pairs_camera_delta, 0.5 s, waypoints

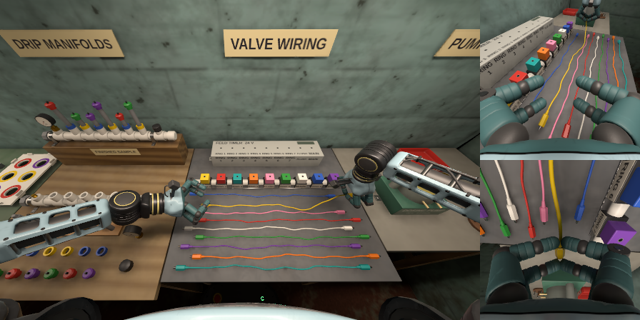R 399 129 577, 24 62 75, -10 -75 66, 0, tips 19 -8 108, 19 9 109, -19 6 109, -19 -6 109. L -103 124 523, 87 0 50, 36 69 -63, 38, tips 19 27 112, 19 -27 112, -19 -27 112, -19 27 112. Base. Head 0 49. Camera 592, 0 -66 -75

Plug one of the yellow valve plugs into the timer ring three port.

R: position x=-127 y=-30 z=-19 rotation rx=-5.1 ry=-28.6 rz=+23.0 grip=-1 thumb thumb_x=+0 thumb_y=+2 thumb_z=-1 index index_x=+0 index_y=-4 index_z=-3 middle middle_x=+0 middle_y=-3 middle_z=-3 ring ring_x=+0 ring_y=+4 ring_z=-3 | L: position x=+98 y=-54 z=+2 rotation rx=+5.6 ry=+16.1 rz=-5.4 thumb thumb_x=+0 thumb_y=+0 thumb_z=+0 index index_x=+0 index_y=+0 index_z=+0 middle middle_x=+0 middle_y=+0 middle_z=+0 ring ring_x=+0 ring_y=+0 ring_z=+0 | base forward=+0 left=+0 turn_left=+0.0
